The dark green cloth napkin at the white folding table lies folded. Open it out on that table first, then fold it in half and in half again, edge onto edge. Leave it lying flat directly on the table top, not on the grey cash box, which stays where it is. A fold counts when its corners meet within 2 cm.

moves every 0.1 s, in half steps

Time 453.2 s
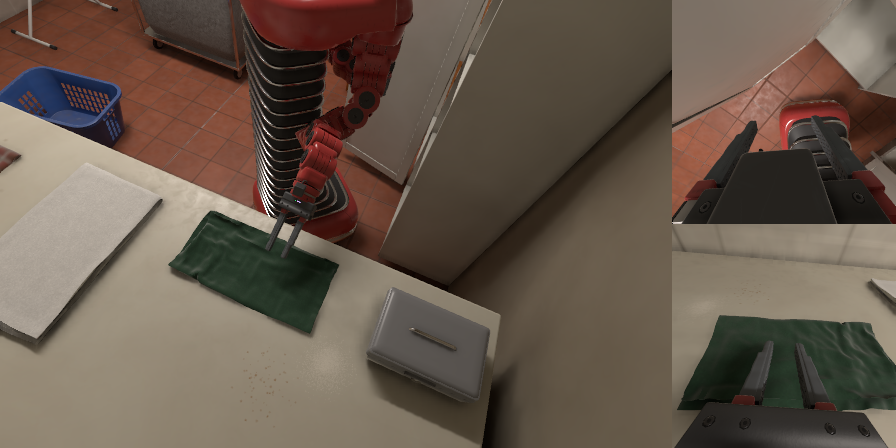C558 R489698345464551422409500542032e505692438 L584768607500600500538500407080e569705561

R638518455483468506500
R632526456483468506500
R620536459485470505500
R590548469492476502500
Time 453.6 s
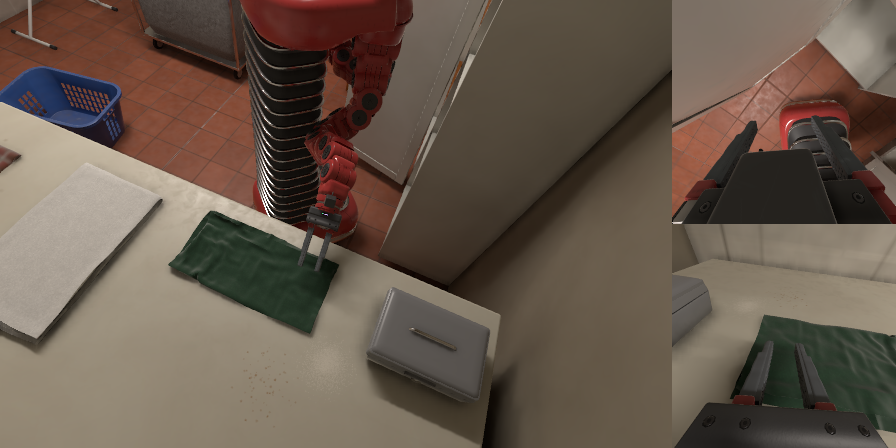C558 R509702338476543413404500527032e512699438 L584768607500600500538500407080e569705561

R556560482500486500500
R527548492
R510528498
hold
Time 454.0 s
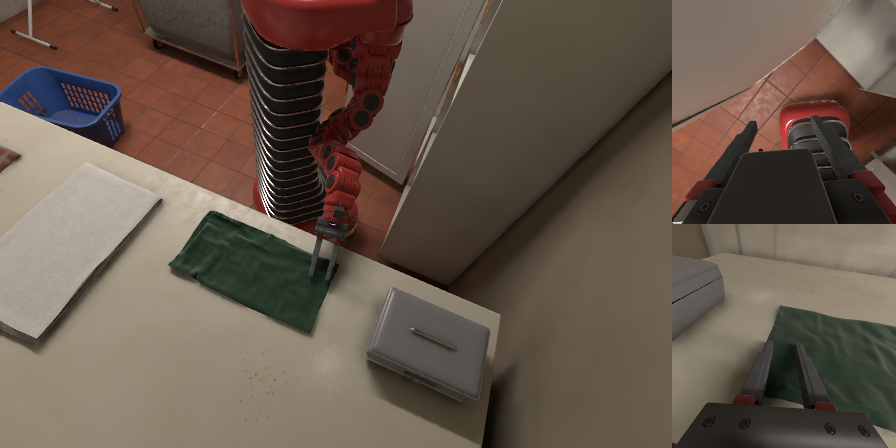C558 R514710336480543412403500522032e516703438 L584768607500600500538500407080e569705561

hold
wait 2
R498500502
R498502502
R498506500
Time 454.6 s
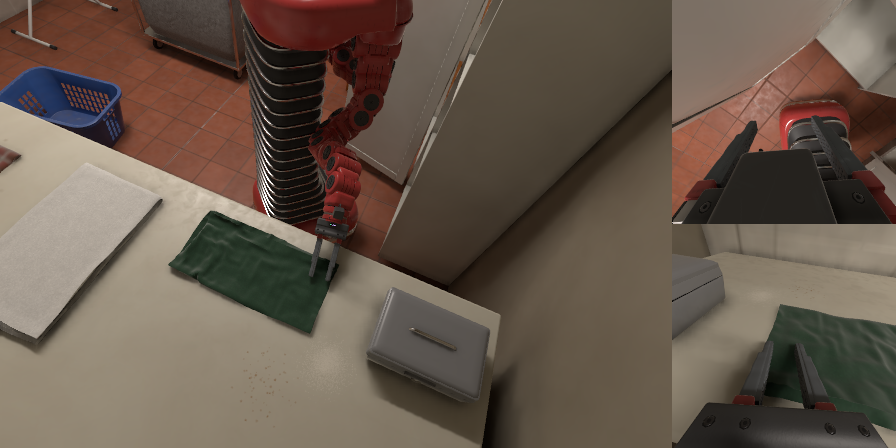C558 R514710336480544412403500522032e516704438 L584768607500600500538500407080e569705561

R498506500
R498508500
R498508502
R498508502
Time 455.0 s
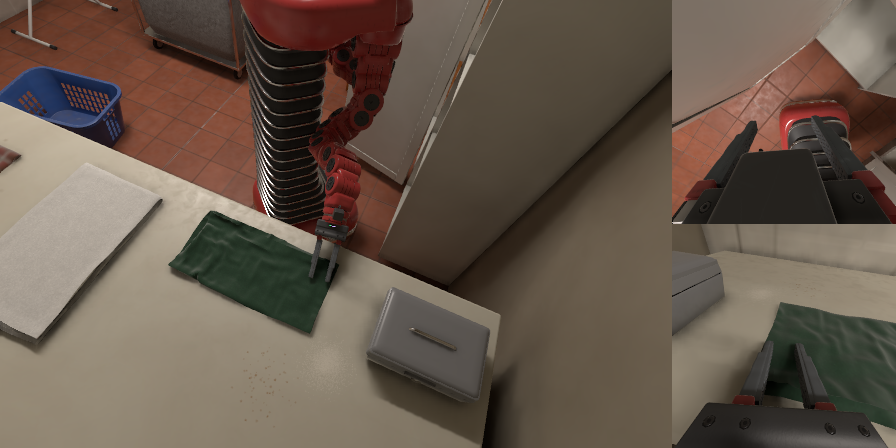C558 R514712336480544412403500522032e516704439 L584768607500600500538500407080e569705561

R498508502
R498508500
R498498500
hold
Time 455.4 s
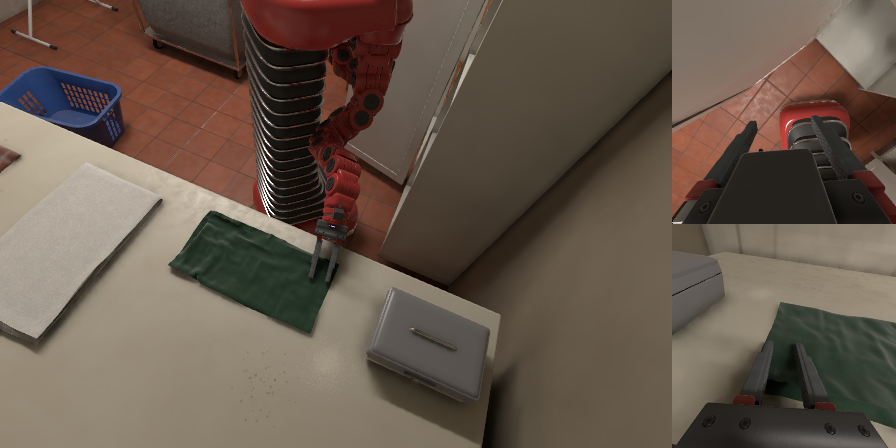C558 R514712336480543412403500522031e516705439 L584768607500600500538500407080e569705561

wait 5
R498500502
hold
hold
R496500501
hold
hold
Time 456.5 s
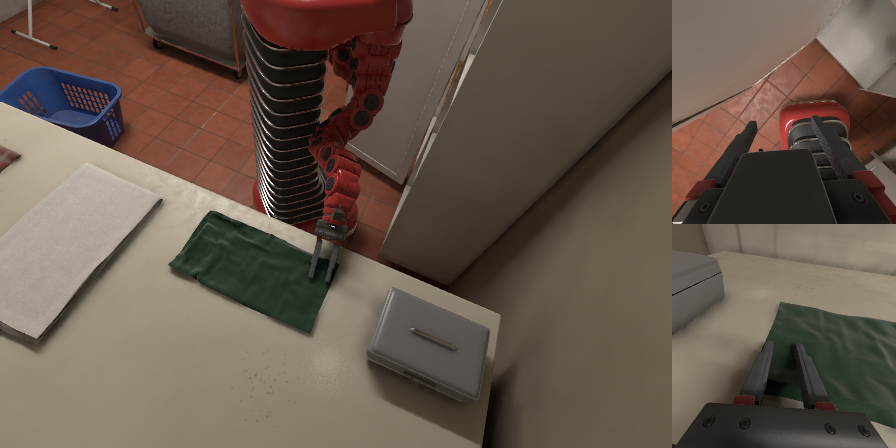C558 R514712336480543412403500522032e516705439 L584768607500600500538500407080e569705561

R498500500500500500494
hold
hold
R498500500500500500494
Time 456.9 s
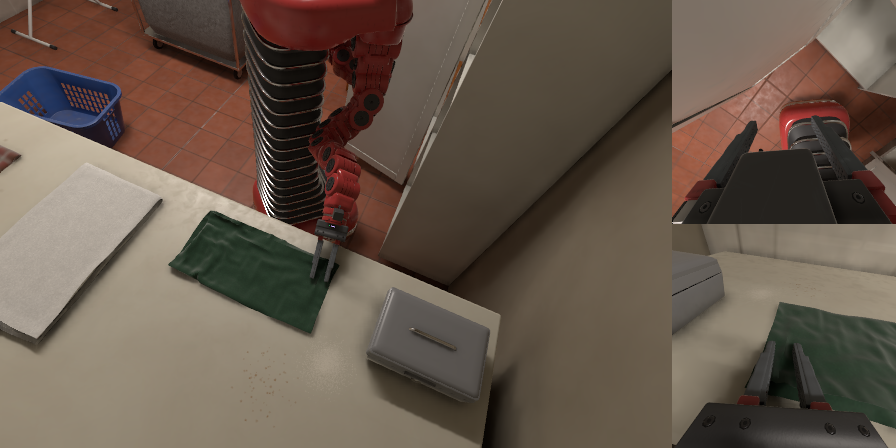C558 R514712336480543412403500522026e516705439 L584768607500600500538500407080e569705561

hold
R498500500502500500494
hold
R498500502502500500495
